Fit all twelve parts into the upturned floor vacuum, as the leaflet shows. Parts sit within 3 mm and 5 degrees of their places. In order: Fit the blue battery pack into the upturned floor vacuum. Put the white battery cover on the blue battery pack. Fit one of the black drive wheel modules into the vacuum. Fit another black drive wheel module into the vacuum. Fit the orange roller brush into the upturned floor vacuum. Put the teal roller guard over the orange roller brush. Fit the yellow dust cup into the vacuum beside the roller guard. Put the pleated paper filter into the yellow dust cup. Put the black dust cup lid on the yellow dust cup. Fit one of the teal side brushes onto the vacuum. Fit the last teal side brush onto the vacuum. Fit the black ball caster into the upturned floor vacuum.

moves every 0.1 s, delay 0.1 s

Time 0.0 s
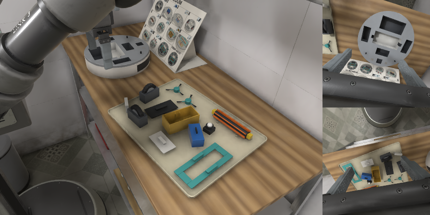C540 R460587403500600500450500587110e485517345 L449592522500600500450500587110e387521526

hold
B500500498
B500500492
B500500484
B500500475
B500500467
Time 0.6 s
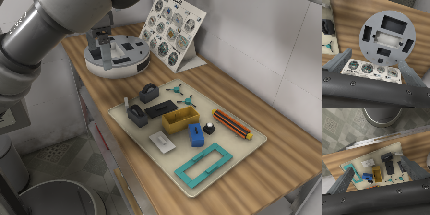C540 R460587401500600500452500588110e484517343 L451592520500600500452500588110e390521525

R500500498 L501500498 B500500459
B500500453
L501500499 B500500446
B500500439
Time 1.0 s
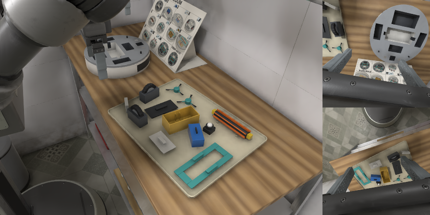C540 R460587390500600500462500592110e477517330 L465592509500600500462500592110e404521521

B500500433
R500500499 L500499499 B500500427
B500500424
L500499499 B500500420
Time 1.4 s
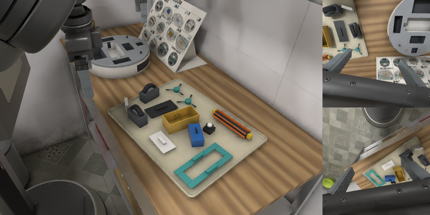C540 R457587372500600500479500598110e463517310 L484592489500600500479500598110e427521511

B500500417
B500500413
B500500411
B500500411
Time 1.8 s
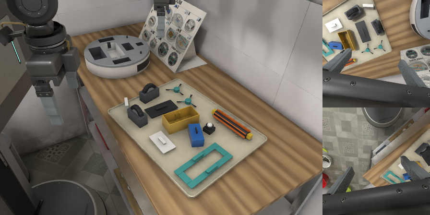C540 R449587351500600500503500600110e440517289 L503592458500600500503500600110e452521493

B500500411
L499500500 B500500411
B500500412
B500500414
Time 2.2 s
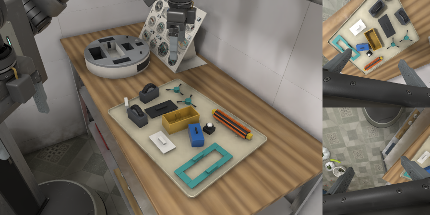C540 R435587331500600500528500596110e411517273 L514592421500600500527500596110e474521468

B500500418
B500500421
B500500426
B500500432
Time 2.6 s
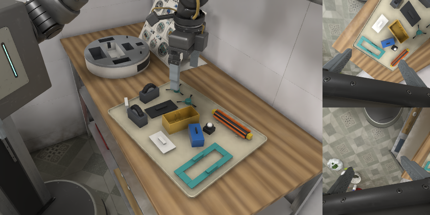C540 R418587316500600500550500587110e381517265 L515592384500600500549500587110e488521439

B500500436
L500500501 B500500444
B500500451
B500500457
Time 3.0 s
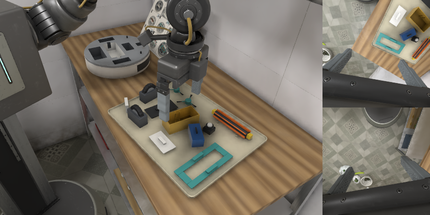C540 R403587307500600500564500576110e357517264 L511592357500600500564500577110e494521416

L501499502 B500500465
B500500473
R501500501 B500500481
B500500489
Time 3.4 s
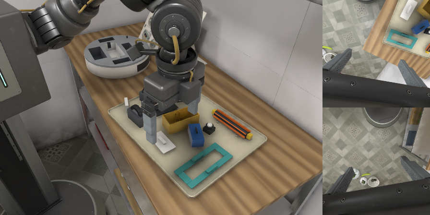C540 R393587303500600500572500569110e343517265 L506592342500600500572500569110e495521403

L501501501 B503500496
B512500499
B527500500
R503501497 L502501498 B541500500
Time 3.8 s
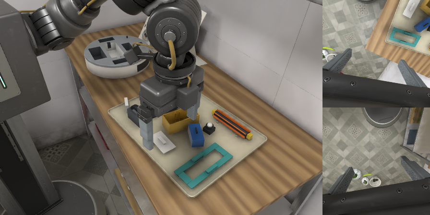C540 R392586302501600500574500568110e342517264 L506592339500600500573500568110e497521399

B553500500
B560500500
L501501499 B563500500
B562500500
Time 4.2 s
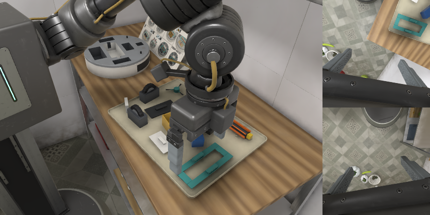C540 R406587287500600500574500568110e355517250 L520592323500600500574500568110e510521385

B556500500
B547500500
B534500500
B519500500
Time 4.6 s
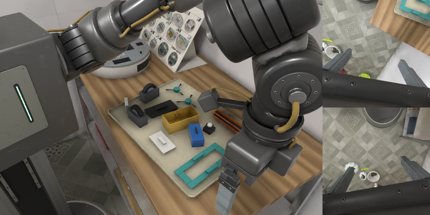C540 R422587270500600500574500568110e371517233 L536593306500600500574500568110e526521368

B506500503
B500500513
B499500526
B499500540
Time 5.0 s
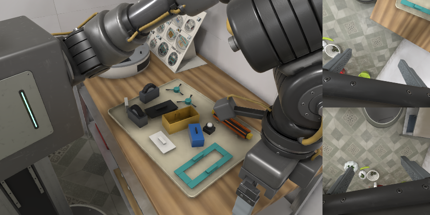C540 R426587267500600500573500569110e376517229 L539592305500600500573500569110e529521365

L504502500 B499500552
R503500501 B500500562
L500499503 B500500570
L499499503 B500500576
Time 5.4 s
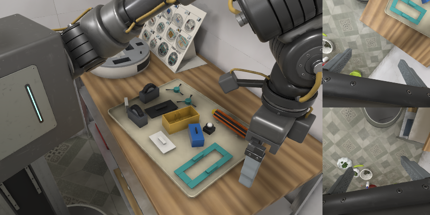C540 R439587272500600500563500578110e394517228 L546593325500600500563500578110e527521384

B500500579
B500500580
B500500581
R500500500 B500500578
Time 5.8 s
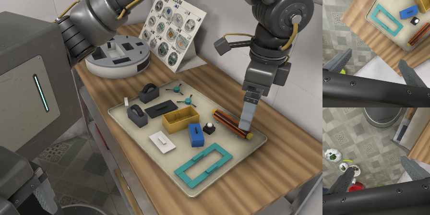C540 R457587283500600500544500590110e423517230 L549592359500600500544500590110e518521412

B500500571
B500500563
B500500553
B500500542
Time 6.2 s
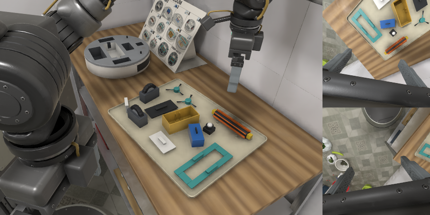C540 R470587296500600500527500596110e449517239 L547592387500600500527500596110e505521436

R499500498 L500499498 B500500530
L500499498 B500500516
R499500498 L500500497
hold
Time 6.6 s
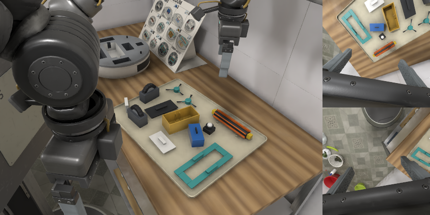C540 R476587305500600500516500599110e459517244 L543592404500600500516500599110e497521445

hold
hold
hold
hold
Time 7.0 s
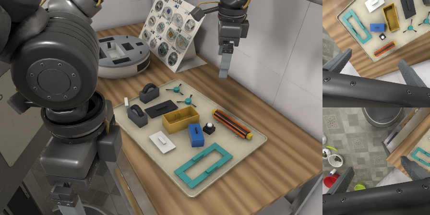C540 R476587304500600500516500599110e459517244 L543592403500600500516500599110e497521445

hold
hold
hold
hold
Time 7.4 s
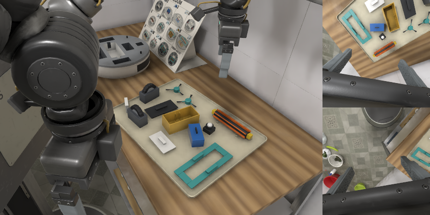C540 R476587304500600500516500599110e459517244 L543592403500600500516500599110e497521445

Re503498499 Le501498502
R500501500e504497499 L500501500e503496503
Re506495499 Le504495503
Re506495499 Le504495504
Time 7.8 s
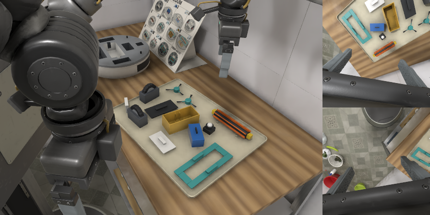C540 R476587304500600500516500599110e460516243 L543592403500600500516500599110e498520445

Re507494499 Le504494504
Re508493499 Le505493504
Re509492499 Le505492504
Re510492499 Le506491505
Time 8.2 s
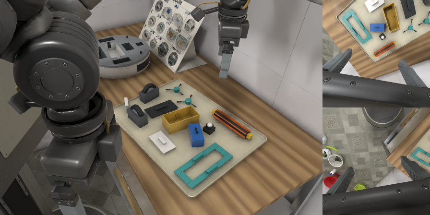C540 R476587304500600500516500599110e463514243 L543593403500600500516500599110e499518447

Re510491500 Le506491505
Re511491500 Le506490505
Re511491501 Le507490504
Re512491501 Le506490504
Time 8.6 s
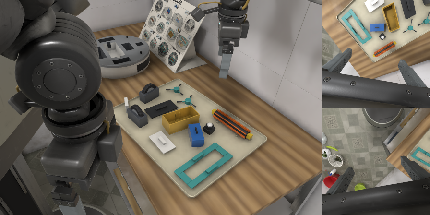C540 R476587304500600500516500599110e466511243 L543593403500600500516500599110e502515448

Re512491501 Le507490503
Re512492502 Le506490503
Re512492502 Le506490503
Re512493502 Le506490502
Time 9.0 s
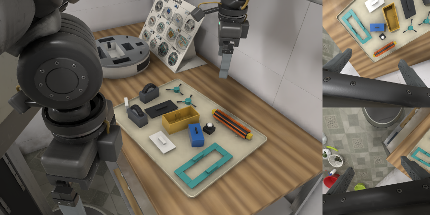C540 R476587304500600500516500599110e471507243 L543593403500600500516500599110e504511449

Re512493502 Le506490502
Re512493502 Le506490502
Re511493503 Le506490501
Re511494503 Le505490501
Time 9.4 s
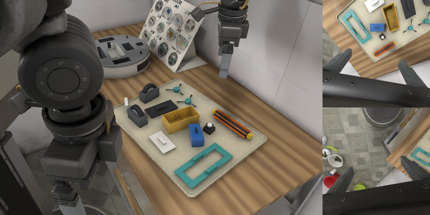C540 R476587304500600500516500599110e476505244 L543593403500600500516500599110e507507450

Re510495503 Le505490500
R500499500e510496503 Le505491500
Re509496503 Le505491500
Re507497502 L500499500e504493500
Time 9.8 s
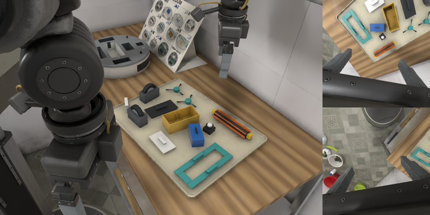C540 R476587304500600500516500599110e480503245 L543593403500600500516500599110e509503450

Re505497502 Le503494500
Re504498501 Le502495500
L499499500
R499499500e502499501 Le501497500
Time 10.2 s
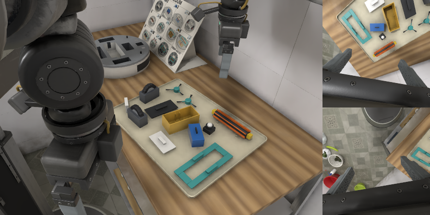C540 R476587304500600500516500599110e482502246 L543593403500600500516500599110e510501450

hold
hold
hold
hold
L500501500500501500460
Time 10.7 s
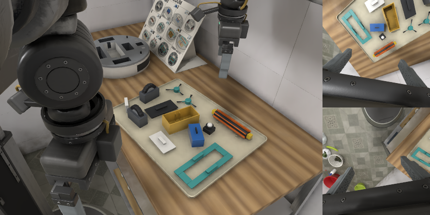C540 R476587304500600500516500599110e483501246 L543593403500600500516500599110e510500450

L499503500500503500460
L498508500500506500460
L497512500500509500460
L495518500500512500460
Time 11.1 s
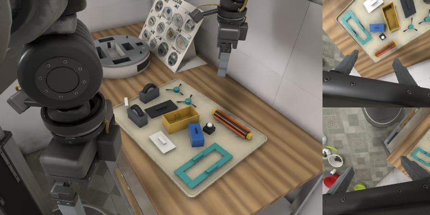C540 R476587304500600500516500599110e483501246 L542595403500600500521500598074e511501450

L495523500500515500464
L494527500500517500500
L494529500500519500500
L494530500500520500500e504514498
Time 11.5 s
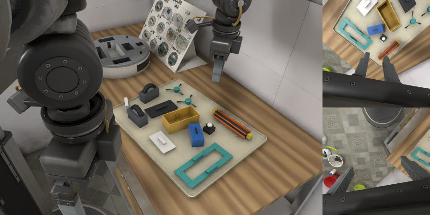C540 R476587304500600500516500599110e483501246 L540604403500600500540500592032e512505450

L494531501500521500500
L494530501500520500500
L493529501500520500500
L493529500500520500500
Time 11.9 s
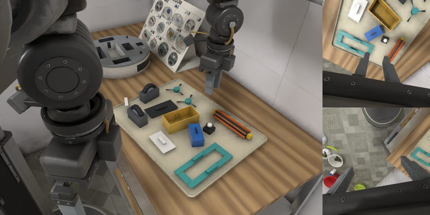C540 R476587304500600500516500599110e483501246 L538615403500600500563500578032e514512449

L492531500499521499500e503525502
L493531500499520499500
L494530501500520500500e501527503
L494531501500520500500
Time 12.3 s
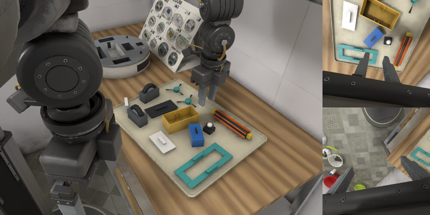C540 R476586304500600500516500599110e483501247 L536625403500600500580500560032e515520449

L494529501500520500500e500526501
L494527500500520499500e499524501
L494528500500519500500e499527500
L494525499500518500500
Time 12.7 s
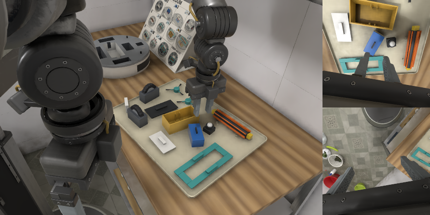C540 R476587304500600500516500599110e482501246 L533638404500600500594500534032e515530448

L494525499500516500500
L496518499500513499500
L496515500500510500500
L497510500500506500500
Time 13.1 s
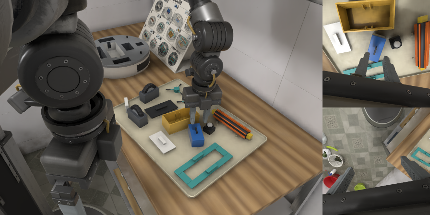C540 R476587304500600500516500599110e482501246 L531647403500600500599500515032e515537447

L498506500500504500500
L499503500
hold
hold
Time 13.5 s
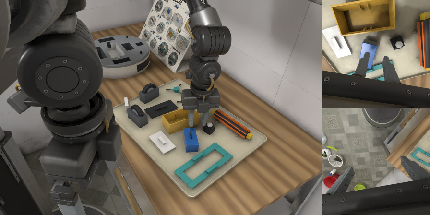C540 R476587304500600500516500599110e482501246 L531649403500600500600500510032e515539446

hold
L498501497
L496502494500501500500
L491506489500502500500
L489509486499502500500
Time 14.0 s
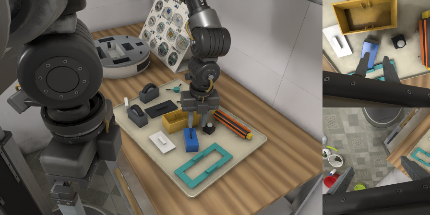C540 R476587304500600500516500599110e482501246 L530650402500600500600500509032e515539446

L489514487499502500500
L493516490
L496516495e497518496
L499511499
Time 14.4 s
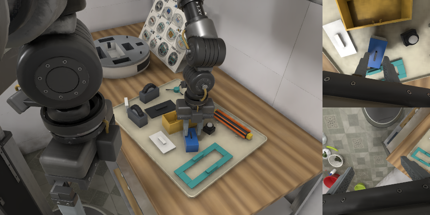C540 R476587304500600500516500599110e482501246 L526655398500600499600500507032e515544443

L500506501
hold
hold
hold
L500500500500500500468
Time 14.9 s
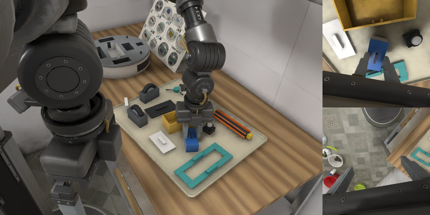C540 R476587304500600500516500599110e483501246 L526657397500600499600500507032e514547442

L500500500
hold
hold
hold
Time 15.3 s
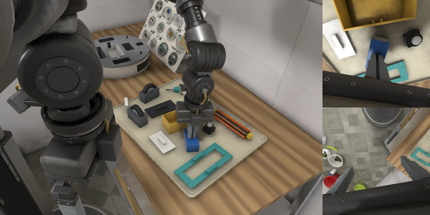C540 R476587304500600500516500599110e483501246 L526657397500600499600500507004e514547442

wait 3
L499496500
L499491500
L500482500
L499474500
L498462502
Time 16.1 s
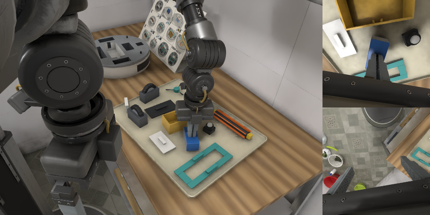C540 R476587304500600500516500599110e483501246 L526655397500600499600500507003e514545443

L497455504
L494456511500499500500
L491463518
L487473528500498500500
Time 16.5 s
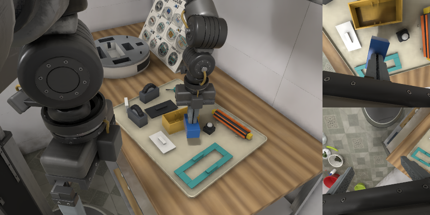C540 R476587304500600500516500599110e483501246 L525639399500600499600500507003e514535449

L484482536500497500500
L479491545500496500500
L476497551501496501500
L474501555501496501500e470497550
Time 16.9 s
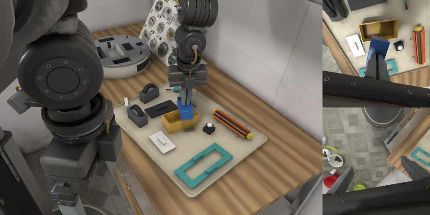C540 R476587304500600500516500599110e483501246 L519632412501600499599499511003e509530463

L474502556500496500500
L474501556500496500500
L475500555500496500500
L475498554500496500500
